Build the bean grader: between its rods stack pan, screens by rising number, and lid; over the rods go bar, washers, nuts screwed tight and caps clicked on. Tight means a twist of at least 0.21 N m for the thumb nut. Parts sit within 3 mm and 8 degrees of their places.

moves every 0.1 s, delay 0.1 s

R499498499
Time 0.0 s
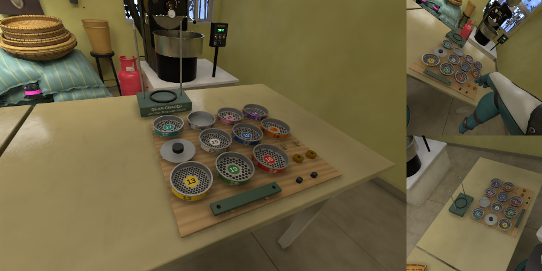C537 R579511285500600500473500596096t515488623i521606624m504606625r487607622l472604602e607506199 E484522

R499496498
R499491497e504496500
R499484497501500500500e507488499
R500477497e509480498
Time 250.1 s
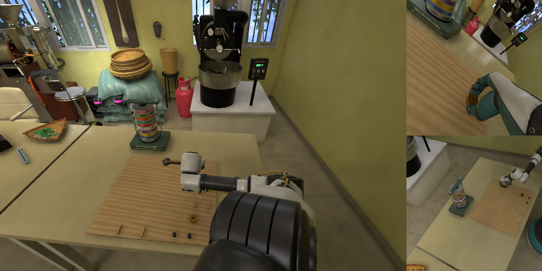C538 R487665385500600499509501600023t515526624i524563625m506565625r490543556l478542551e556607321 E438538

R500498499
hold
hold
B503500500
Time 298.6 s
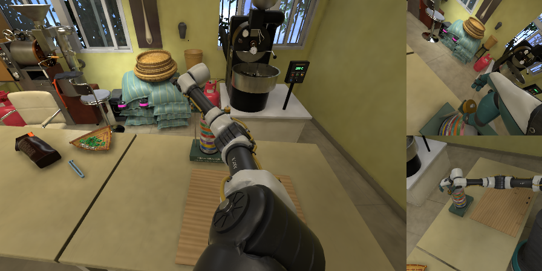C538 R487605447500600507483493598063t514506624i524584625m507584625r490540566l479539560e522584349 E438538

R492498500t501508500
R493498502t502508500
R493499504t502509500
R494499505
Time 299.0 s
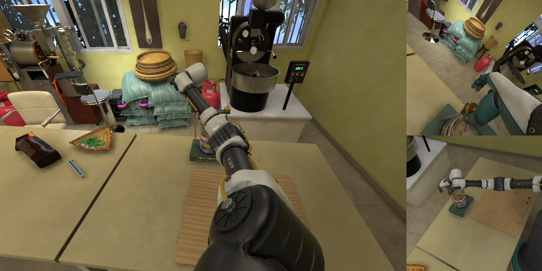C538 R485604447499600507483493598063t514506625i524584625m507584625r490540566l479539560e518584349 E438538

R495498505t501510499
R496498506t499511499
R499498506
R500498505t497506499
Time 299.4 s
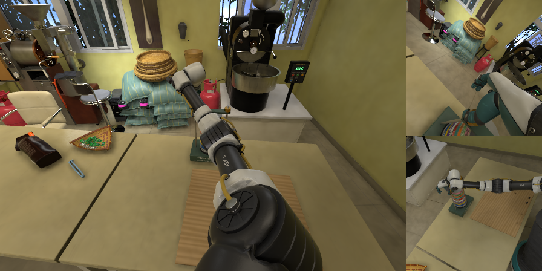C538 R483604450499600507483493598058t518511624i524584625m507584625r490540566l479539560e512582349 E438538

R502498504t496503500
R503497504t495501500
R504498504t495500500
R504498504t494498500
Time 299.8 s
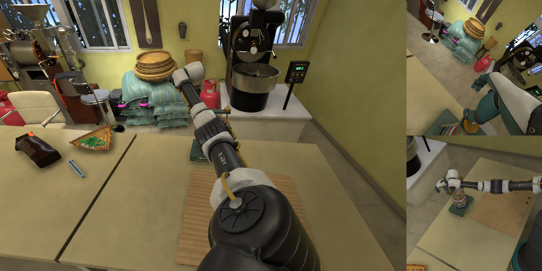C539 R483604453499600507484493598054t518515624i524584625m507584625r490540566l479539560e508579350 E438538

R506498503t494497500
R507498502t494496500
R508498501t494495500
R509498499t494494500
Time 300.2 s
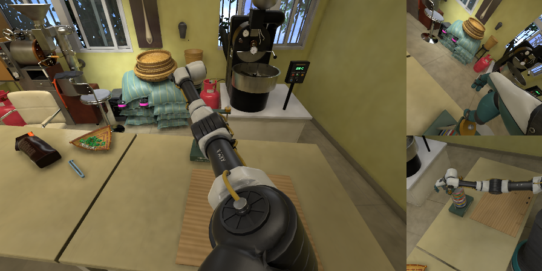C539 R484604455499600507484493598055t516514624i524584625m507584625r490540566l479539560e505576350 E438538

R509498498
R510499497t495492499
R510499496t495491499
R509499494t496490499
